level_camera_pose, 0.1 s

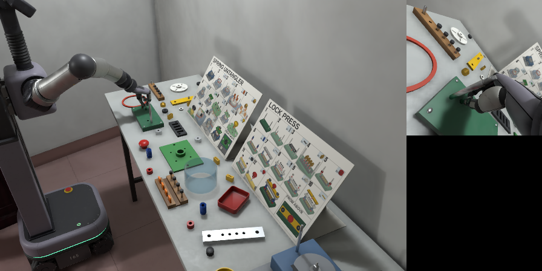R -293 833 1487, 5 100 1, 91 -5 40, 0, tips 13 31 105, 14 47 106, 5 37 57, -8 35 51. Base. Camera 887, -1 57 82, 100 2 0
R427708622505600501591495540000t500500500i500500500m500500500r500500500 B500500500

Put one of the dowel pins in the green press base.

R427710622505600501591494540000t501506498i501495498r500499501
